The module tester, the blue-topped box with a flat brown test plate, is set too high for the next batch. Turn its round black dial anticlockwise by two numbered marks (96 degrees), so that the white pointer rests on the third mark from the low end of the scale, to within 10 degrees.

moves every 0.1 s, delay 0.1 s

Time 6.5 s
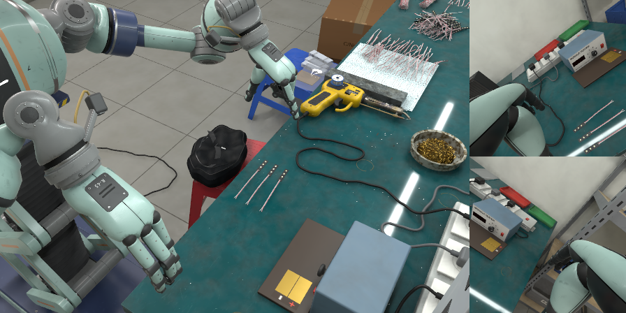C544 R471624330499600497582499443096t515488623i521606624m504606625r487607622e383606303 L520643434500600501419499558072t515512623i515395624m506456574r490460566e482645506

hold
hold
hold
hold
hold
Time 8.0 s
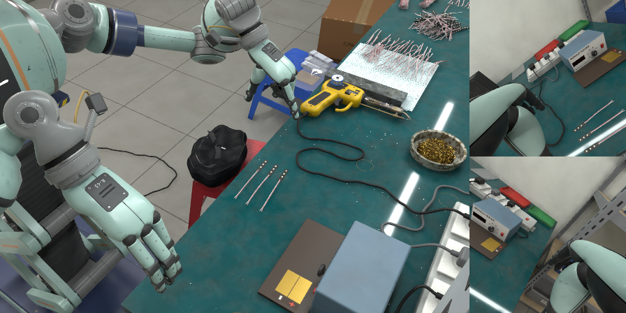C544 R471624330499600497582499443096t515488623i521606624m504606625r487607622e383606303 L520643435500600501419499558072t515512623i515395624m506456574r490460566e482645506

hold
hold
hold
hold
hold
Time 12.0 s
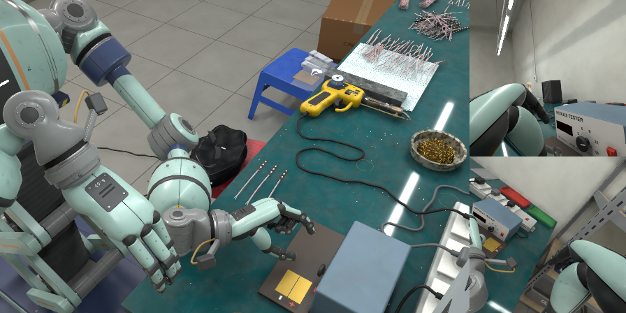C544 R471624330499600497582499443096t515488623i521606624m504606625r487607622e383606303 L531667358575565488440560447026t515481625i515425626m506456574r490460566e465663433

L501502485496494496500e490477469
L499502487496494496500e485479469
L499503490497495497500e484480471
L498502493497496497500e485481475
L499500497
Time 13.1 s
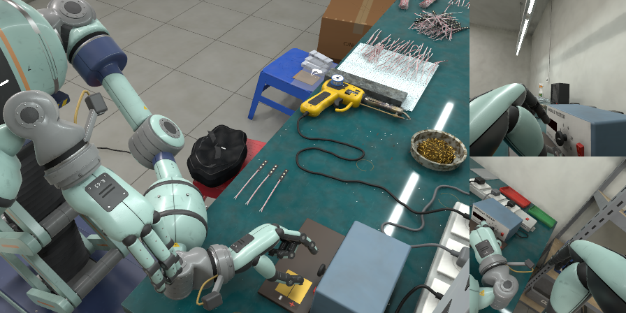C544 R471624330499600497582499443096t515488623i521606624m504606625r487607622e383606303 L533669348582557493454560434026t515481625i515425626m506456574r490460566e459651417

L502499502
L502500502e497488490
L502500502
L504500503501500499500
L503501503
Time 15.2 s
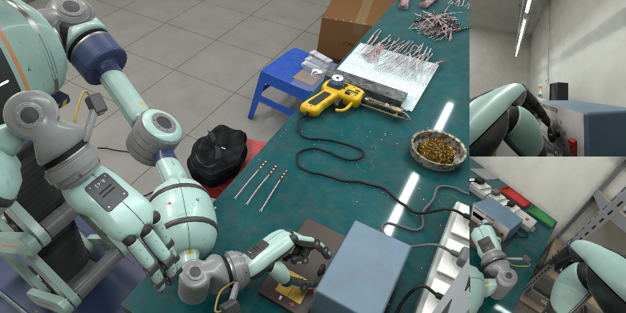C544 R471624330499600497582499443096t515488623i521606624m504606625r487607622e383606303 L539673348583556495455561435026t515481625i515425626m506456574r490460566e459645413

L497497504t500499500i500501500
Lt500495500i500505500
L498497504t500494500i500506500
L498497504i500506500
Lt500495500i500506500
Lt500496500i500506500
Lt500496500i500506500
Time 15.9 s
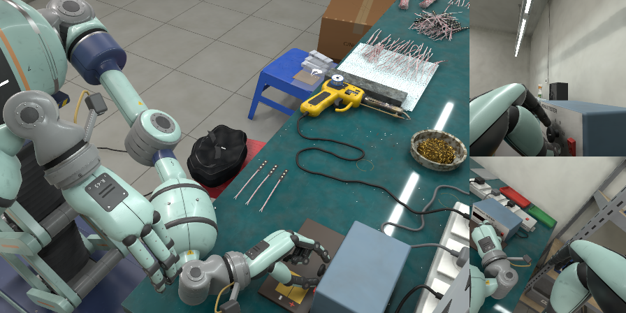C544 R471624330499600497582499443096t515488623i521606624m504606625r487607622e383606303 L539673347583556495455561435016t515475625i516432626m506456574r490460566e458645413

Lt500495500i500507500
Lt500495500i500502499
Lt500499500i500504499
Lt500494498i501511497m500500499r500500499
Lt501488496i502517495m500500497r500500497
Lt501483494i503521493
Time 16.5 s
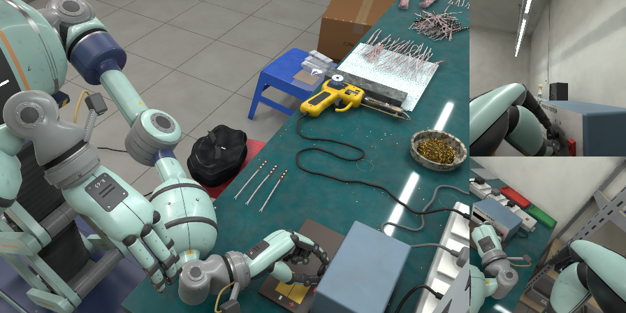C544 R471624330499600497582499443096t515488623i521606624m504606625r487607622e383606303 L539672348583556495455561435009t515471625i515436626m506456574r490460566e459645413

Lm500500497r500500497
Lt502483495m500500497r500500497
Lt502484495m500500497
Lm500500497r500500497
L497498504499500500500m500500497r500499497
L497497504498500501500
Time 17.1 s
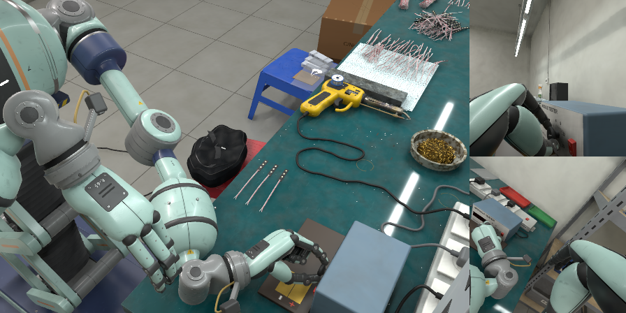C544 R471624330499600497582499443096t515488623i521606624m504606625r487607622e383606303 L539672348583556495455561435008t515470624i515437626m507456569r490460561e459645413

L497497505497500502500m500500497r500499497e498492495
L497497505496500503500
L497497504495500504500m500500497r500499498
L498497504495500505500t501489497i502515496
L498497504494500505500t501494498i502510497m500499498r500498499e499492495
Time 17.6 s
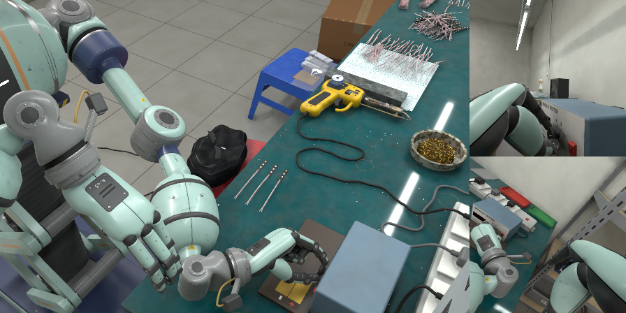C544 R471624330499600497582499443096t515488623i521606624m504606625r487607622e383606303 L539672348580559492452555432008t515470624i515437626m507456565r490458556e461644415

L498497503493500505500e500491495
L498498503493500505500i502511497r500499500
L498498503493500506500t501490498i501512497e500492496
L498497503492500507500t502489498i502514496
L499497503492499507500t501488497i502516495e501488497
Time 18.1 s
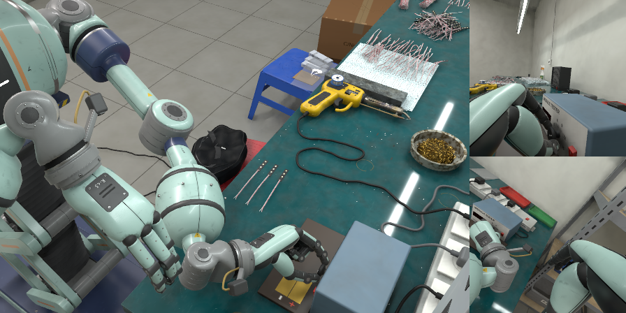C544 R471624330499600497582499443096t515488623i521606624m504606625r487607622e383606303 L539672347575565485448542426009t515470624i515437626m507455563r490457556e465641418

L499498503491499507500t501489497i502514495
L499498503491500508500t501492498i502512496e504490500
L499499503491500508500t502490497i502514496
L499499503491500508500t502488497i503516495
L498499503490500508500t502489497i502514496
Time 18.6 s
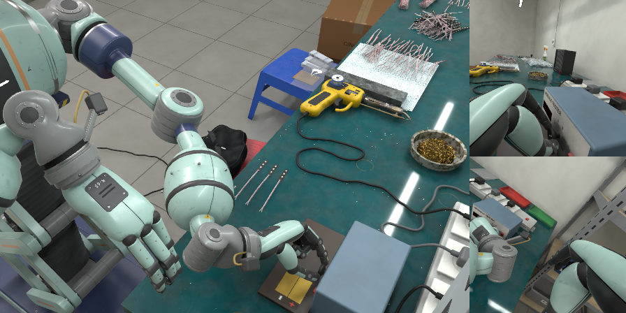C544 R471624330499600497582499443096t515488623i521606624m504606625r487607622e383606303 L539671347567570476445525420009t515470624i515437626m507455563r490457556e471637422

L499499503490500509500t502488497i503516495
L500498503490500509500t501490497i502514495
L500498503490501509500t501492498i502512496
L500498502490501509500t501490498i502514496
L500498502489500509500t501492498i502512497e502498502
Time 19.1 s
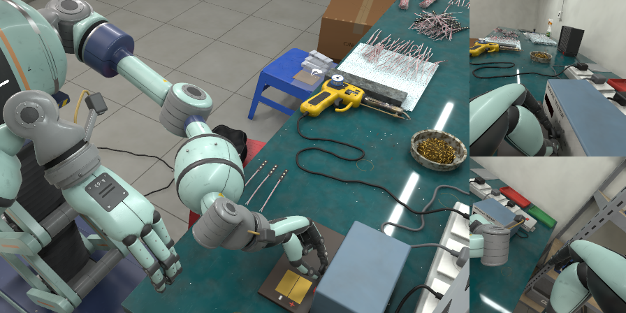C544 R471624330499600497582499443096t515488623i521606624m504606625r487607622e383606303 L538670347554574461443499418008t515470624i515438626m507455563r490457556e475638428

L500498502489500508500t501489497i502513496
L501499502489500508500t502488497i502516495
L501499502489501509500t503487496i503518494
L501499503489501509500t503485495i503519493
L500499502490501509500t503484495i503520493
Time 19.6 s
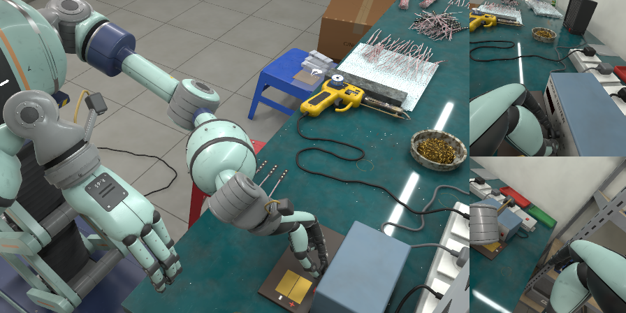C544 R471624330499600497582499443096t515488623i521606624m504606625r487607622e383606303 L539669347544573448445476420008t514469624i515437626m507455563r490457556e478639434

L500498502490501508500i503519493
L500498502490501508500
L499499502490501508500
L499499501489501508500e502500503
L499499501489501508500
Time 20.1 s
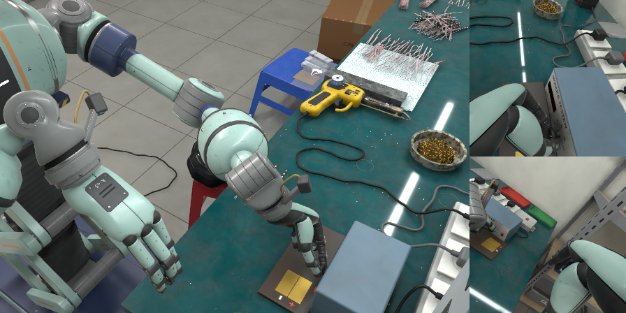C544 R471624330499600497582499443096t515488623i521606624m504606625r487607622e383606303 L538668347531568433450452428008t515469624i515438626m507455563r490457556e480643439

L499499501490501508500
L500499501491501507500
L500498501491501507500
L499498501491501506500
L499498501491501506500
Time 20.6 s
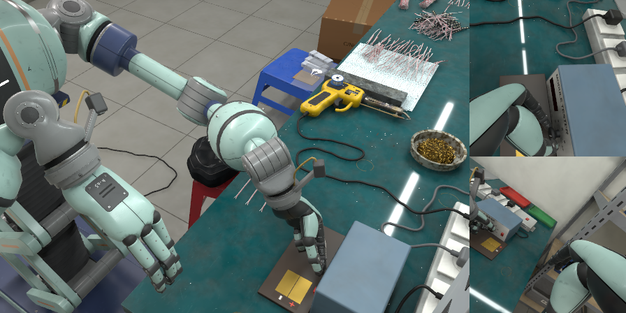C544 R471624330499600497582499443096t515488623i521606624m504606625r487607622e383606303 L539667348522559423456435438007t515469624i515438626m507455563r490457556e481645444

L499498501492501506500
L499498501492501506500
L499499501493501505500
L499499501493501504500
L499499501494501504500
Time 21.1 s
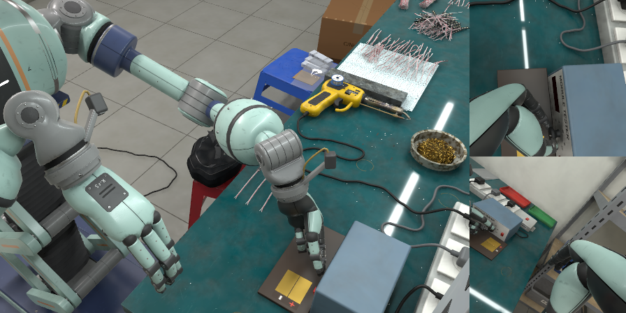C544 R471624330499600497582499443096t515488623i521606624m504606625r487607622e383606303 L539667348514549414464421450007t515468624i515438626m507455563r490457556e481648448

L499498500495501503500
L499498500496501503500
L499498500496501502500
L498498500497500501500
hold
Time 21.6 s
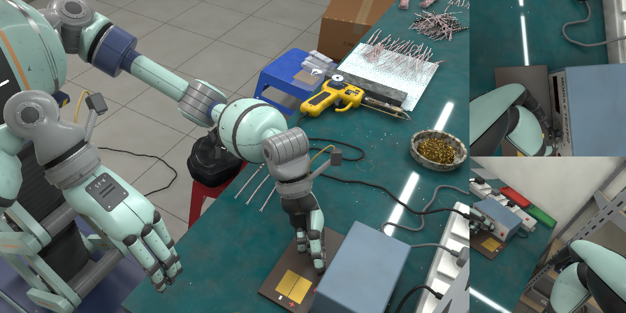C544 R471624330499600497582499443096t515488623i521606624m504606625r487607622e383606303 L539666348510542410468415457007t515468624i515437626m507455563r490457556e481650449

hold
L498497501t502489497i502515496
L498497501500501500500t501496499i501505499
Lt500501500i500499500
hold
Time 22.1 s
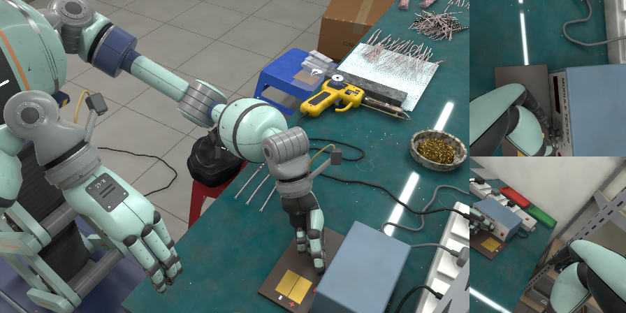C544 R471624330499600497582499443096t515488623i521606624m504606625r487607622e383606303 L539666348510541409469415458007t515468624i515436626m507455563r490457556e481651450

Lt500502500i500501499
Lt500502500i500501499
Lt500504500i500499499
Lt500505500i500496499m500501503r500501503
Lm500501506r500502506
Li500498500r500503507
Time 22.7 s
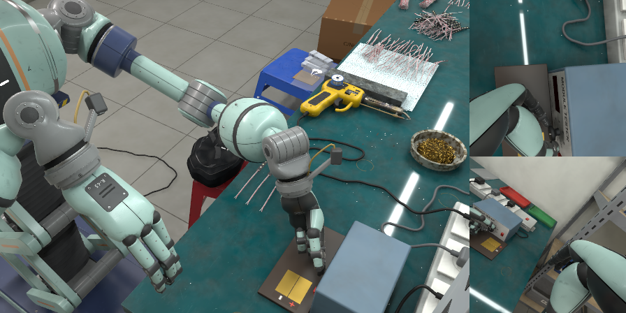C544 R471624330499600497582499443096t515488623i521606624m504606625r487607622e383606303 L539666348510541409469415458014t515472624i515432625m507455563r490457556e481651450

L499499502m500500506r500502506
L498498504i500501500m499500506r500501504
L496497508t500501501m500500502r500500503
L494497510m500500502
L493496511m500500502
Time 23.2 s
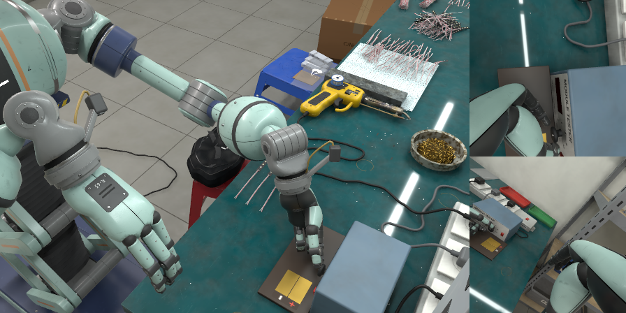C544 R471624330499600497582499443096t515488623i521606624m504606625r487607622e383606303 L538665350510541409469415458017t515475624i515430625m506456572r490460565e481651451

L493494512
L493494513
L493493513
L492492515e503499508
L491491516
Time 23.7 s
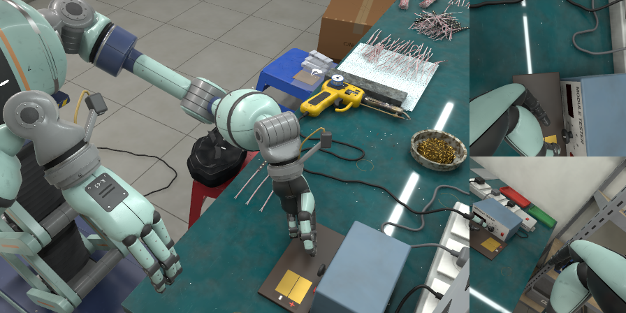C544 R471624330499600497582499443096t515488623i521606624m504606625r487607622e383606303 L535663356510541409469415458017t515475625i515431625m506456574r490460566e482654457

L491490517
L492488518
L493486518
L494486518
L493486517
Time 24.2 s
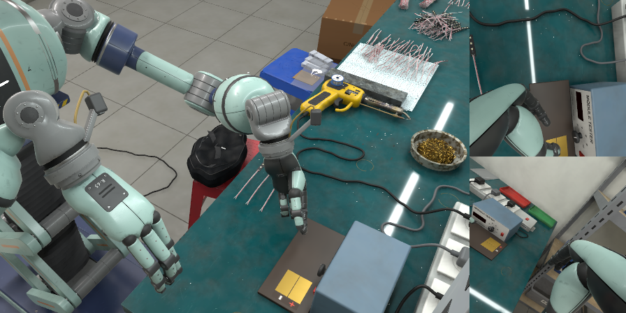C544 R471624330499600497582499443096t515488623i521606624m504606625r487607622e383606303 L531657365510541409469415458017t515475625i515431625m506456574r490460566e483655465

L493487516
L493488516
L494488516
L495486515
L496486512
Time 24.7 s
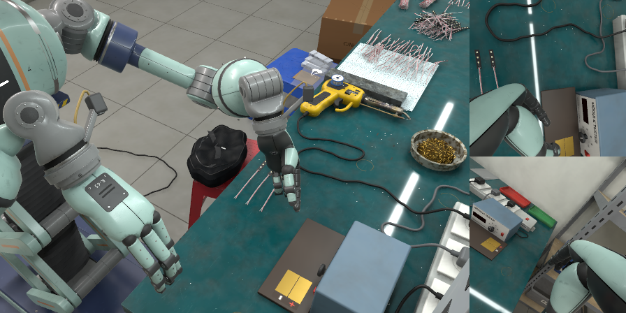C544 R471624330499600497582499443096t515488623i521606624m504606625r487607622e383606303 L528651373510541409469415458017t515475625i515431625m506456574r490460566e484654471

L497487511
L497488510
L497489510
L497490509
L498492507
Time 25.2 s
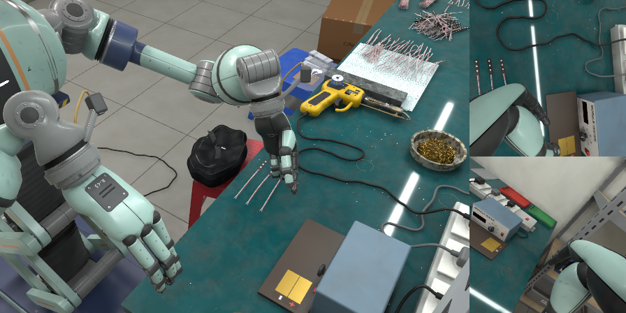C544 R471624330499600497582499443096t515488623i521606624m504606625r487607622e383606303 L527645379510541409469415458017t515475625i515431625m506456574r490460566e485653474

L499495504
hold
hold
hold
hold
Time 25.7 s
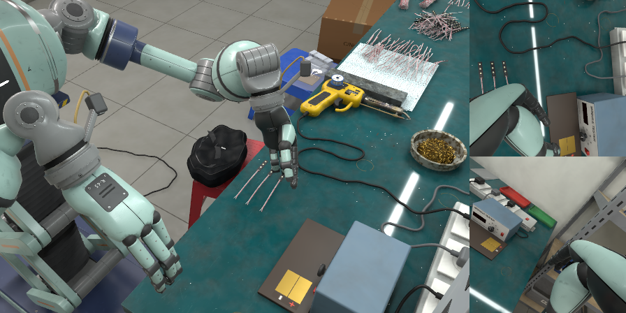C544 R471624330499600497582499443096t515488623i521606624m504606625r487607622e383606304 L527643380510541409469415458017t515475625i515431625m506456574r490460566e485652475

hold
hold
hold
hold
hold
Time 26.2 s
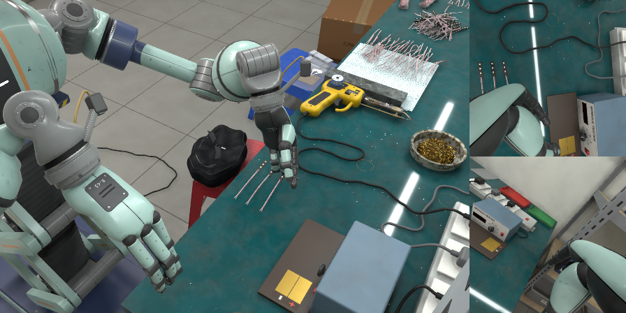C544 R471624330499600497582499443096t515488623i521606624m504606625r487607622e383606304 L527643380510541409469415458017t515475625i515431625m506456574r490460566e485652475

done
